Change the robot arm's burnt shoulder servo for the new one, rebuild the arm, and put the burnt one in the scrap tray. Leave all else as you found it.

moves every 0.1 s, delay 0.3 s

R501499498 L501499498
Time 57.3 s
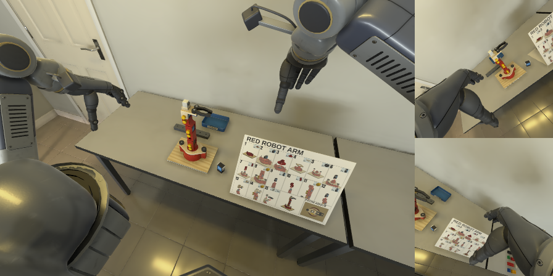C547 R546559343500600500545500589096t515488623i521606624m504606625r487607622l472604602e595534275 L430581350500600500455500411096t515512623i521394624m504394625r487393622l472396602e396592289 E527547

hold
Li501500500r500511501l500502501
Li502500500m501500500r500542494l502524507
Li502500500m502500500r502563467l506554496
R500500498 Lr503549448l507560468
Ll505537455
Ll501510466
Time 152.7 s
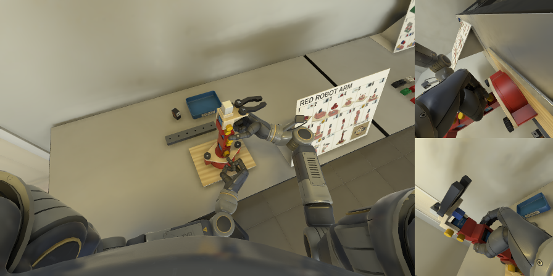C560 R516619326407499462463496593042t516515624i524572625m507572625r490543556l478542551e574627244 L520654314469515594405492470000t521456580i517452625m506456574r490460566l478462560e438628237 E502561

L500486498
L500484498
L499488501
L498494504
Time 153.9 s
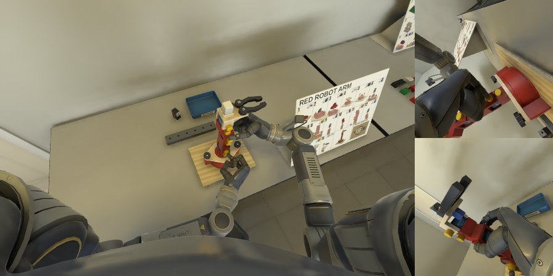C560 R516619327407499463463496593042t516515624i525572625m507572625r490543556l478542551e573627245 L520647315470515594405491471000t521456580i518454624m506456574r490460566l478462560e437628236 E502561

L496500502
L499500498
L501499495i499497501
L502500494i499497501
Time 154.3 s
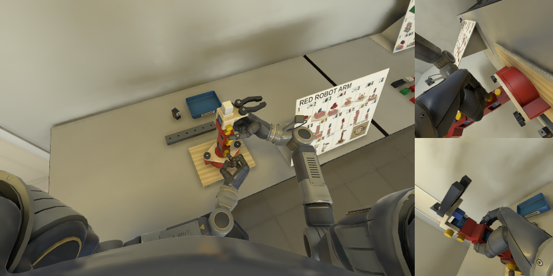C560 R516619326407499463463496593042t516515624i525572625m507572625r490543556l478542551e574627244 L520647314469514594405491470000t521456580i517453624m506456574r490460566l478462560e437628235 E502561

L501500495i500498501
Li500501500
hold
Li500501500
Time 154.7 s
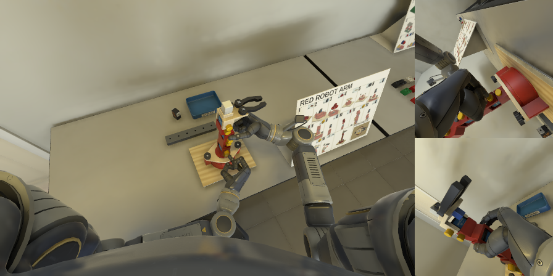C560 R516619326407499462463496593042t516515624i524572625m507572625r490543556l478542551e574627244 L520647312469514594405491470000t521456580i517451625m506456574r490460566l478462560e437628236 E502561

R499499500500500500500
hold
R500500499
R500501499
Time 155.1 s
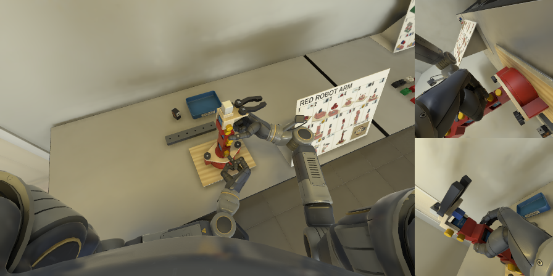C560 R516619326407499462463497593042t515515624i524572625m507572625r490543556l478542551e574627244 L520647312469514594405491470000t521456580i517453624m506456574r490460566l478462560e437628236 E502561

hold
hold
R499499499500500500500
hold
hold
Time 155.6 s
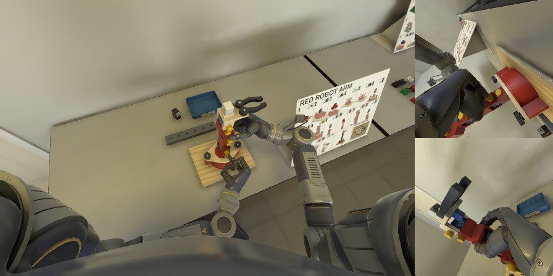C561 R516618326407499462463497593042t515515624i524572625m507572625r490543556l478542551e574627244 L520647312469514594405491470000t521456580i517452624m506456574r490460566l478462560e437628236 E502561

Rt501539489
R499499499500500500500
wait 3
Rt502537490i498482495m499482493
Rt500518497i499491498m500491497 L500500496
Rt500499500i500501500m500500501 L501499493
Rt500499500i500502500m500502500 L498498489498499500500
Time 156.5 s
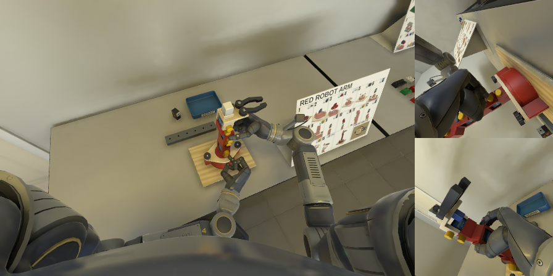C561 R516618326407498462462498593042t514514624i524572625m507572625r490543556l478542551e574627244 L520647312469514594405491470000t521456580i517452624m506456574r490460566l478462560e437628236 E502561

R500500499t500498500i500503500m500503500 L492496486495496499500
R502503500501500500500t500498500i500504500m500504500 L484494486492494499500
R506505502502500500500t500494500i500509500m500508500r500499502l500499502 L478493488489492499500
R511504504t500487500i500516500m500515500r500499503l500499503 L473492493487490498500
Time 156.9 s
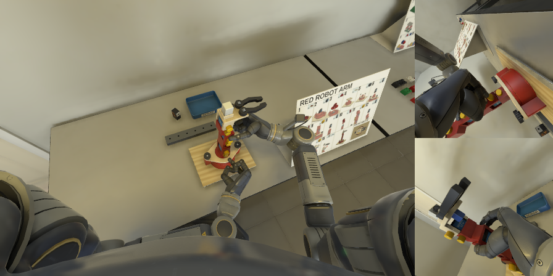C561 R516618326407498463463497593048t514511624i524575626m507575626r490543556l478542551e573627244 L518646307465520592406491467000t521456580i517452624m506456574r490460566l478462560e436627235 E502561

R516502505t499487499m500514500r500498507l501498506 L471492499485490497500
R522499506500501500500r500499506l500500504 L470493507485490496500
R528497505500503499500t500500499i499502500l500500502 L470494513486490495500
R532493500499506499500t500504501r500500502l500500502e507498492 L470496520487490493500
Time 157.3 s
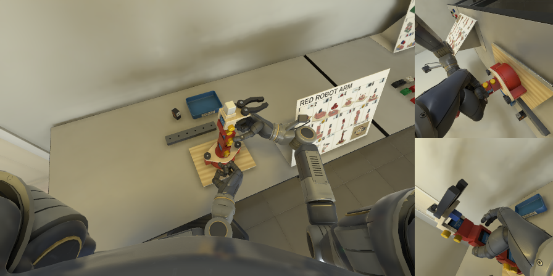C561 R521620328407499462463496593074t515500625i524589626m507589626r490541559l478540554e577626246 L508644305456537582410486458000t521456580i517452624m506456574r490460566l478462560e434625227 E502561

R536489495498508500500t500504501r500500502 L471496526487490492500
R535487490498510500500r500500502 L473497531487491490500
R531487489499510499500t500501500r500500502l501500501 L475499536487491489500
R523489491499508499500 L475500540488492489500
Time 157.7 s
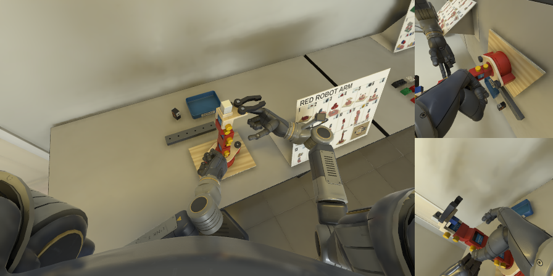C561 R537616329404499472472498596075t515502625i523591626m507592626r490540565l478540558e579625243 L493642315449560562417485447000t521456580i517452624m506456574r490460566l478462560e437625224 E502561

R515493494499505500500l500500501 L476501542489493488500
R507497497 L477502543488493487500
Rl500499501 L478502544488493486500
R499499499 L479503545489494486500
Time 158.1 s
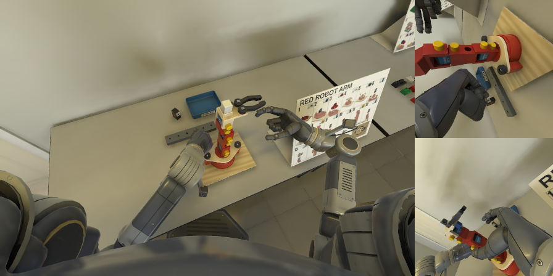C561 R546613326401499483483500599074t515502625i523591626m507592626r490540566l479540559e574626237 L484643330454576546421488440000t521456580i517452624m506456574r490460566l478462560e444628235 E502561

L480504545489495486500
L480504545489495486500
L480504545489496485500
L481504545489496485500
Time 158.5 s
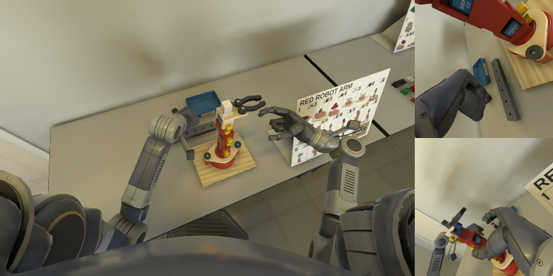C561 R546612326401499483483500599074t515502625i523591626m507592626r490540566l479539560e574626237 L474646352469592525425493434000t521456580i517452624m506456574r490460566l478462560e445629256 E502561

L481504544490496486500
L483504539491497487500
L486504533492498489500
L490503523494498492500
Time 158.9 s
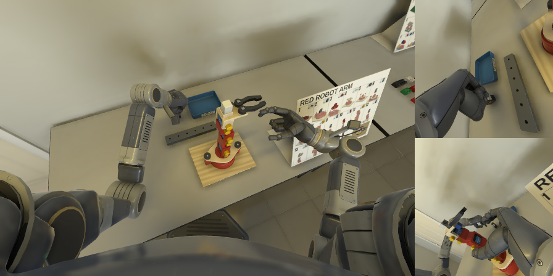C561 R546612326401499483483500599074t515502625i523591626m507592626r490540566l479539560e574626237 L467648369487599509428497431000t521456580i517452624m506456574r490460566l478462560e443623277 E502561

L494501514497499495500
L497500506
hold
hold
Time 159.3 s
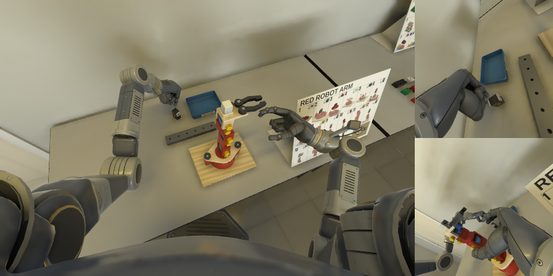C561 R546612325401499483483500599074t515502625i523591626m507592626r490540566l479539560e574626237 L463650380500600499429499429000t521456580i517452624m506456574r490460566l478462560e440617289 E502561

hold
hold
hold
L501500498
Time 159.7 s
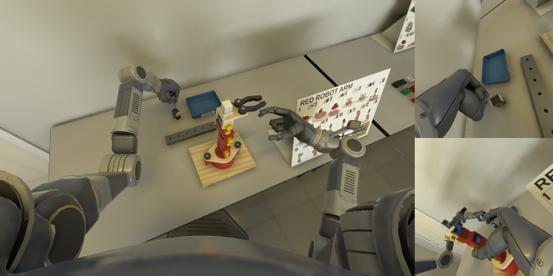C561 R546612325401499483483500599074t515502625i523591626m507592626r490540566l479539560e574626237 L463650380500600499429499429000t521456580i517452624m506456574r490460566l478462560e440616290 E502561

hold
L500499499
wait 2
Lt500499502i500497501m500500501
Lt499502518i499483504m500499512
Lt496519538i500468504m499489532
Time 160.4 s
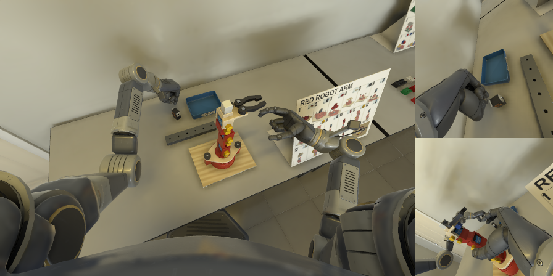C561 R546612325401499483483500599074t515502625i523591626m507592626r490540566l479539560e574626237 L463650380500600499429499429000t521456580i517452625m506456574r490460566l478462560e440617290 E502561

Lt495542540i502453500m499459546
Lt495551523i505460496m501446535l501499500
Lt498536505i506474496m501457517
Lt499518497i505488496m501474502
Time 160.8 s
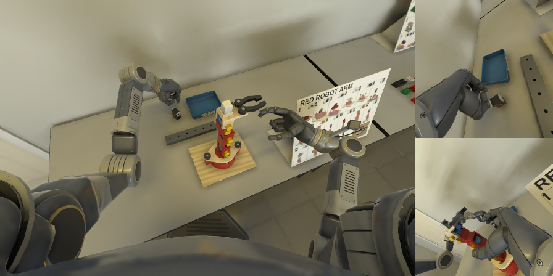C561 R546612325401499483483500599074t515502625i523591626m507592626r490540566l479539560e574626237 L463650380500600499429499429026t518474618i517421629m505443610r490460566l478462560e440617290 E502561

Lt500507498i503494498
hold
Li500499500
hold
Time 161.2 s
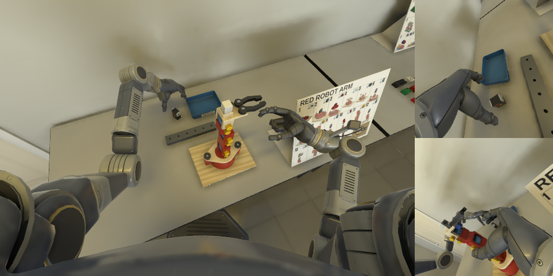C561 R546612325401499483483500599074t515502625i523591626m507592626r490540566l479539560e574626237 L463650380500600499429499429096t515511623i524395624m506396626r490460566l479461560e440617290 E502561

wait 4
L500500499t500490501i500507501m500505500
L500501499t500483501i500515501m500512500
L500503499t500484501i500514500m500512500
L499504499t500486500i500511500m500512500
L499505499t500493500i500511500m500512500
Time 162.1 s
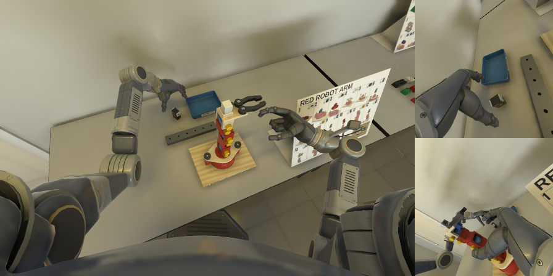C561 R546612325401499483483500599074t515502625i523591626m507592626r490540566l479539560e574626237 L463650380500600499429499429086t515503624i524403626m506400625r490460566l479461560e440617290 E502561

L500505499t500494500i500506500m500512500
L500505499t500496500i500505500m500505500
L500505499t500499500i500501500m501500500
L500505499t500494500i500504500m500501500r500500499l500500499
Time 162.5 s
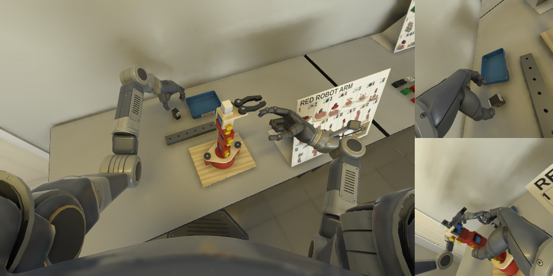C561 R546612325401499483483500599074t515502625i523591626m507592626r490540566l479539560e574626237 L463652380500600499429499429058t515490624i524417625m506416625r490460566l479461560e440617289 E502561

L500504499t500499500i500501500m500502500l500501500
L499502499t500494500i500503500m500504500l501500500
L499501499t500501500i500499500m500501500
Li500499500
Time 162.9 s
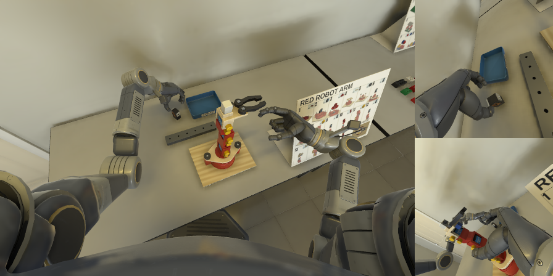C561 R546612325401499483483500599074t515502625i523591626m507592626r490540566l479539560e574626237 L463655380500600499429499429052t515486624i524420625m506418625r490460566l478461559e441617289 E502561

L500500499i500499500
hold
hold
L500502499t500495500i500505500m500505500
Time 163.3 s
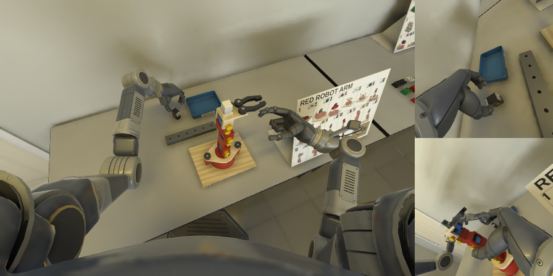C561 R546612325401499483483500599074t515502625i523591626m507592626r490540566l479539560e574626237 L463655380500600499429499429051t515486624i524420625m506419625r490460566l479461559e441617288 E502561

L499505499500499499500
L499510499t500495500i500505500m500505500
L499514499500498500500t500496500i500505500m500505500
L499515498501498500500t500496500i500505500m500505500
L499515498501498499500i500505500m500505500
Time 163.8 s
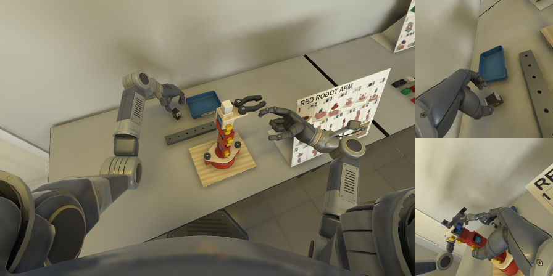C561 R546612325401499483483500599074t515502625i523591626m507592626r490540566l479539560e574626237 L463658380500600499430500429042t515482624i524425625m506424625r490460566l479461559e441618288 E502561

L499511499t500496500i500505500m500505500
L499507499i500505500m500505500
Lt500496500i500505500m500505500
Lt499496500i500505500m500505500
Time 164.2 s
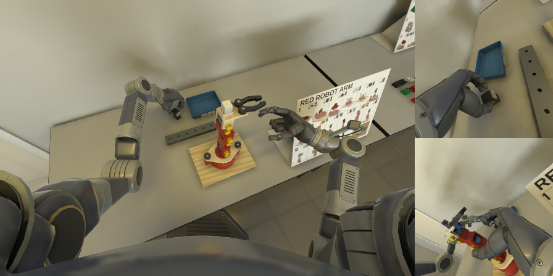C561 R546612325401499483483500599074t515502625i523591626m507592626r490540566l479539560e574626237 L463664380501600500432500427033t515478624i524430625m506430625r490460566l479461559e441619286 E502561

Lt499496500i500505500m500505500
Lt500496500i500505500m500505500
Lt500497499i500501499m500501499
Lt501489497i499504498m500504498r500499498l500500499
